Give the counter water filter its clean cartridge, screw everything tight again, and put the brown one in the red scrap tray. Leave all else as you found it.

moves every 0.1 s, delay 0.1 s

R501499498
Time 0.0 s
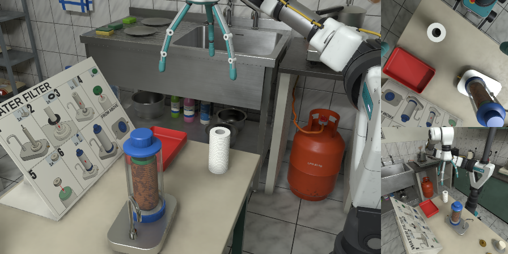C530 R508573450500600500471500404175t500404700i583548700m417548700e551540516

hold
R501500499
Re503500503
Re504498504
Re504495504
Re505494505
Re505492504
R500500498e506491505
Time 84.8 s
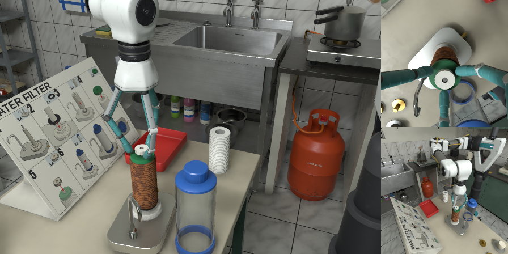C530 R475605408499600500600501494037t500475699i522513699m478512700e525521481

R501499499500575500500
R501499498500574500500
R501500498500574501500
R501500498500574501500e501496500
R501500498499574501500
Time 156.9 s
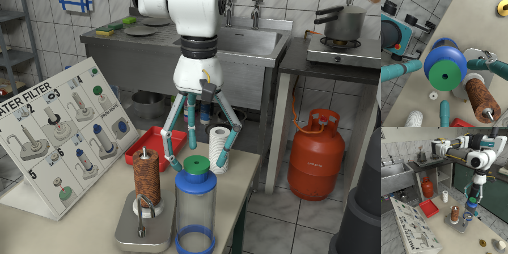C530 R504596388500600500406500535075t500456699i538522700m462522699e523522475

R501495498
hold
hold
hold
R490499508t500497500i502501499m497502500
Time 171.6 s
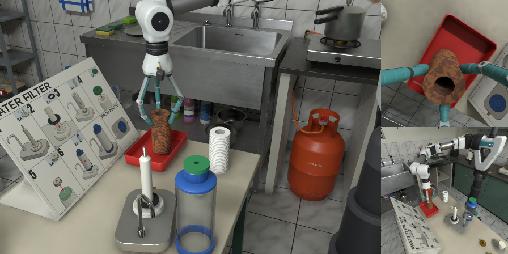C530 R479625479501600500406500535050t500468699i527515699m473516699e556535520

R501503499
R501503499
R501503499
R501503500
R501504500
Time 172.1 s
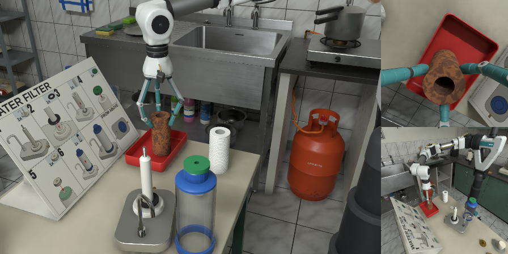C530 R479627479501600500406500535050t500468699i527515699m473516699e556536520

R501503500
R501503499
R501503498
R501503498
R501498499
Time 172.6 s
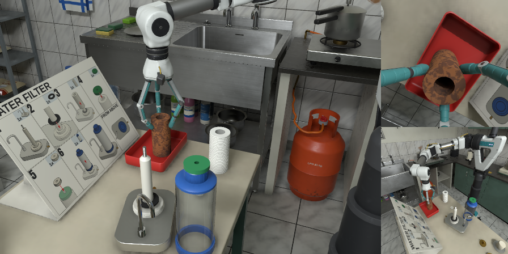C530 R479628479501600500406500535050t500468699i527515699m473516699e556537520

R501498499
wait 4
R501499498
R501500498t500515497i481488495m519488494
Rt500505499i493496499m507496499
Rt500499500i501500500m499500500
Rt500499500i501501500m499501500
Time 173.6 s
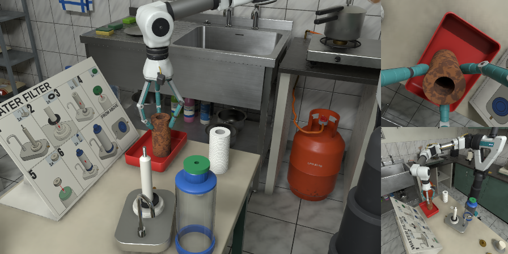C530 R479628479501600500406500535050t500468699i527516699m473516699e556537520

Rt500498500i502501500m499501500
Rt500498500i502501500m499501500
Rt500494500i506503500m495502500
Rt500489500i510506500m490506500
Rt500490500i510506500m490505500
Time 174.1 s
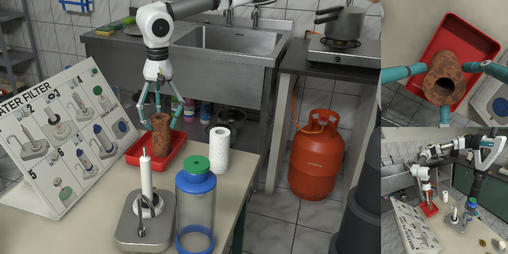C530 R479629479501600500406500535058t500464699i531518699m470518699e556537520

Rt500493501
hold
hold
R500497499
R501491499
R501484499
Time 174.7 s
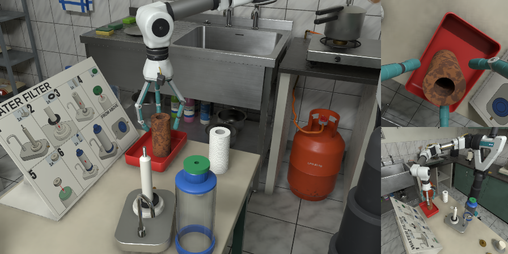C530 R479629479501600500406500535080t500453700i541523699m460523699e556537520

R502478499
R502475499
R501473499
R500474499
R501480499
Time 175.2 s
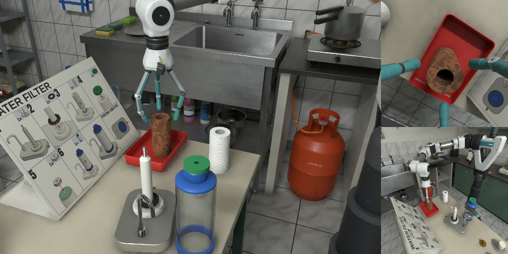C530 R479620480500600500406500535080t500453700i541524699m460523699e556534521

hold
R501494499
hold
hold
hold
R512498493e505505505
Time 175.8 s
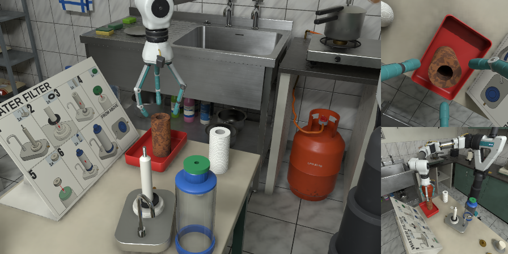C530 R479617480501600500406500535080t500453700i541524699m460523699e556532522

R523498487
R533497482
R537495481
R539495480
R539496480
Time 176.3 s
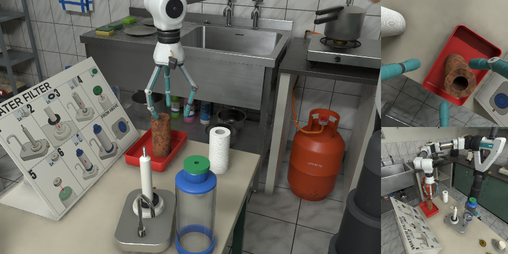C530 R486616476500600501406500535080t500453700i541524699m460523699e560533525

R540498479
R540499479
R539499479
R539499480
R539500480
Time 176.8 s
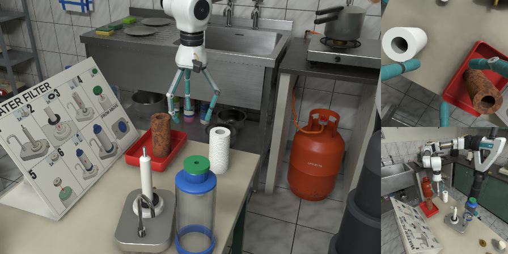C530 R501616468500600501406500535080t500453700i541524699m460523699e566533528

R539502480
R535505481
R530508483
R526510486
R523511489
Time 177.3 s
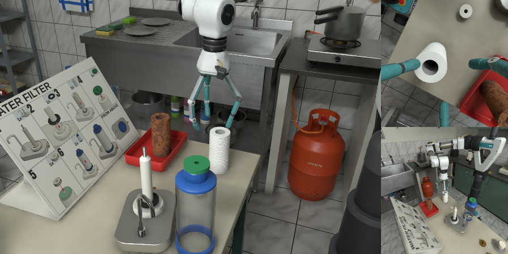C530 R516618461500600501406500535080t500453700i541524699m460523699e569534530

R517508492
hold
hold
R502500498
hold
hold
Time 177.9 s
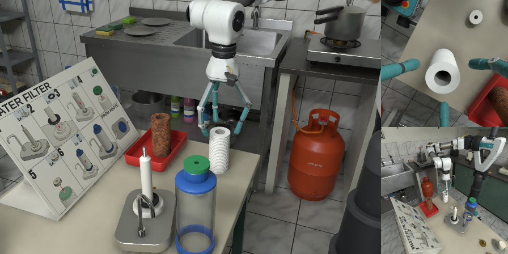C530 R521620458500600500406500535080t500453700i541524699m460523699e570536530

R501499499
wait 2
R501503500t500502500i497498500m503499501e504506503
R502506501t500509499i489494499m511494499
R503509502t500503500i496498500m504498500
R503508502i501501500m499501500
R503511501
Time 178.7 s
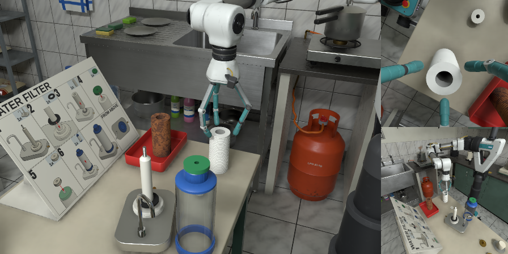C530 R522622459501600500406501535065t500459699i533519699m467519699e571538531

R502514499
R501516499t500499500i501500500
R500515499m499500500
R500511499
hold
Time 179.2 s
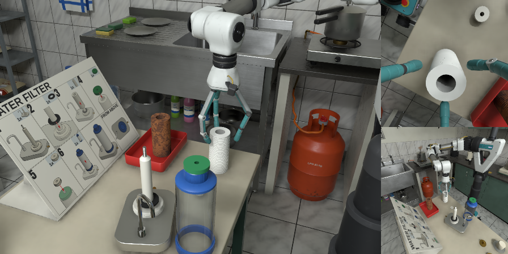C530 R522628460501600500406501535075t500456700i538522699m462522699e572540531

hold
hold
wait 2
Rt500503500i498499500m502499500
Rt500505500i496498500m504498500
Rt500505500
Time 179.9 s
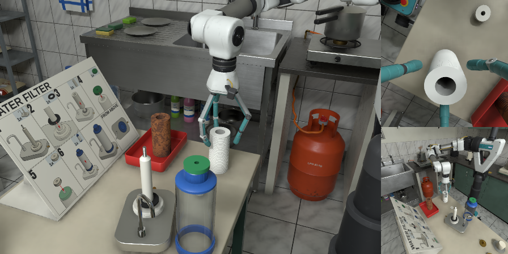C530 R522629460501600500406500535073t500457700i537521699m463521699e572541531

Rt500505500i496498500m504498500
Rt500505500i496498500m504498500
Rt500505500i496498500m504498500
Rt500505500i496498500m504498500
Rt500505500i496497500m504497500
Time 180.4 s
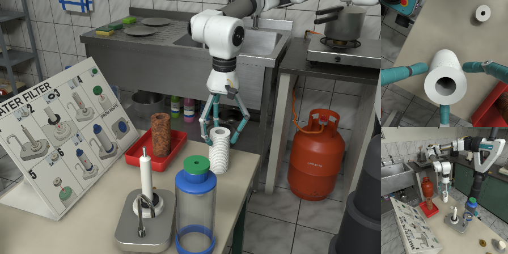C530 R522629460501600500406500535060t500465700i532519699m468519699e572541531

Rt500506500i496497500m504497500
Rt500501500i501500500m504497500
Rt500508498i491495498m509495498
R500499499t500515496i481489495m519489495
Rt500522493i472484491m526485491
hold
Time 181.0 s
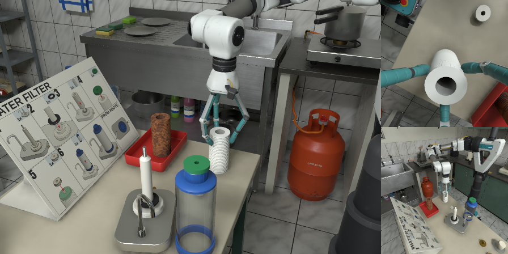C530 R522629460501600500406500535051t500470699i529517699m472517699e572541531

Rm526484491
Rt500519495
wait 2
R502492499e503502503
R502486499
R502481499
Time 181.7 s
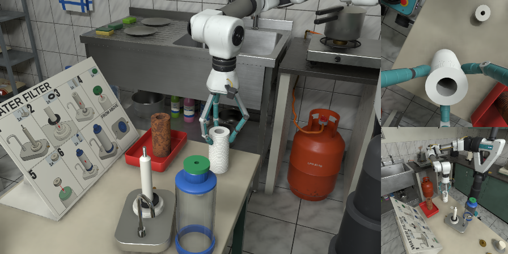C530 R522629460501600500406500535050t500471698i528517699m472517699e572541531

R501477498
R498470494
R493463491
R489459488
R487458486
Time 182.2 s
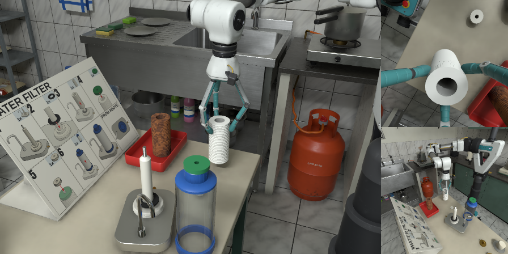C530 R521618459500600500406500535050t500471698i528517699m472517699e571538531

R487458485
R486457485
R486457484
R486457484
R484461480
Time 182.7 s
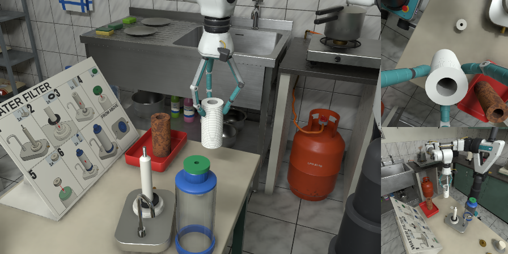C530 R515602453500600500406500535050t500471698i528517699m472517699e564532528

R481464476e475482483
R478468472
R475470469
R475472469
R475472471
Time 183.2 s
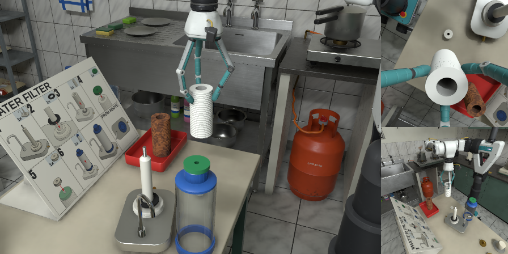C530 R507589444501600500406501535050t500471698i528517699m472517699e553526520

R476472472
R476470473t500518496i472484491m527485491
R477470473
R477471472
R476478470
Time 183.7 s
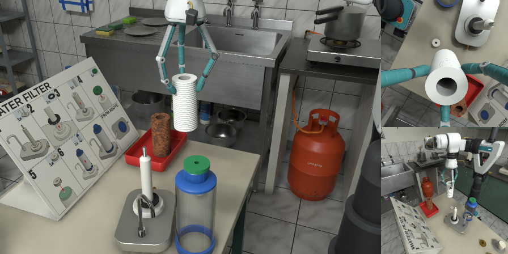C530 R497579434501600500406501535050t500471699i528517699m473517699e543520510

R474485468
R471492466
R470495465
R470496465
R473497466
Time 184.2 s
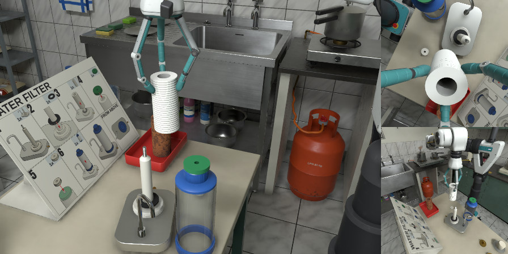C530 R486574422501600501406501535050t500471699i528517699m473517699e534517497

R478499473
R484501480
R489504486
R492505488
R493506489
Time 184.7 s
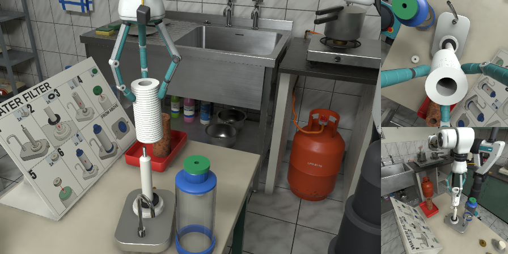C530 R478575414501600501406501535050t500471699i528517699m473517699e528516486

R493505488
R495503491
hold
hold
hold
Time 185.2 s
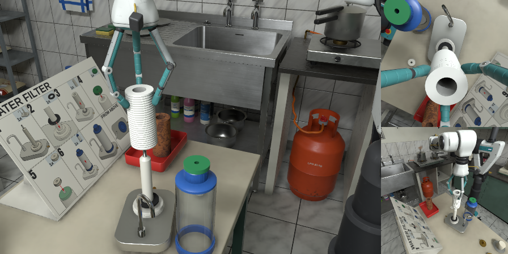C530 R476576411501600500406501535050t500471699i528517699m473517699e526517483

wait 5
R501500498
R500502498
R501505498
R501505498
R501506498
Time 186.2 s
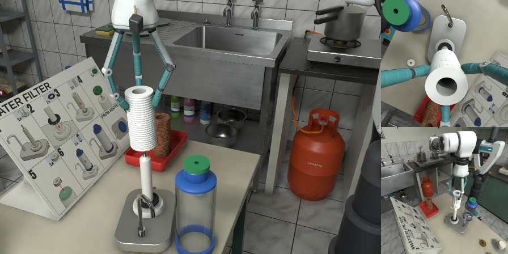C530 R476577410501600500406500535050t500471699i528517699m473517699e526517483

R501505498
R501506498
R500506498
R500506498
R500506499t500518496i471485491
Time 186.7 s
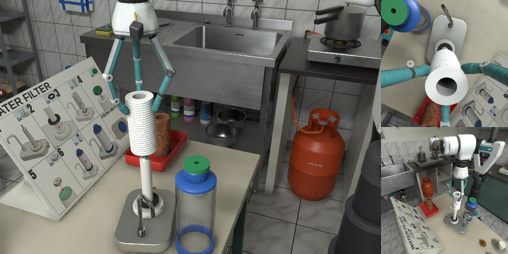C530 R476580410501600500406500535050t500471699i528517699m473517699e526519483

R501506499
R502506499
R502506498
R501506498
R500506498
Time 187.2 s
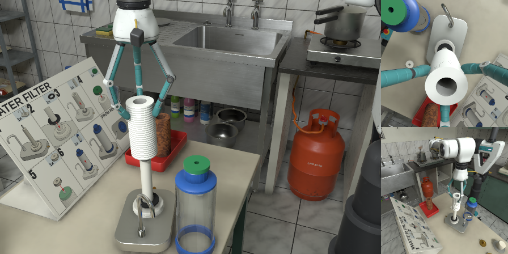C530 R476583410501600500406500535050t500471699i528517699m472517699e526520483

R500506498
R501506498
R501506498
R502506499
R501505499
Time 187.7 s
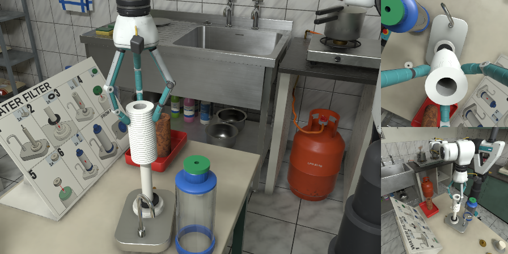C530 R476586410501600500406500535050t500471699i528517699m472517699e526522483

R501505499
R501505499
R501506499
R501507499
R501507498
